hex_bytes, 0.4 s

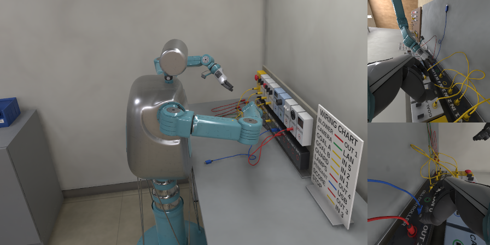R 366 820 1558, 67 74 8, -13 0 99, 15, tips 19 25 107, 20 67 107, 6 44 66. L 219 692 1801, 66 75 5, -9 1 100, 11, tips 18 -28 106, 18 -66 107, 6 -43 74. Base. Camera 921, -4 44 90, 100 9 0

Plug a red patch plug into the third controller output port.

8AE55955F800800800D887F58117F77EB8027FF800801838800800800800800800E1F800800800800800800800800800800800800
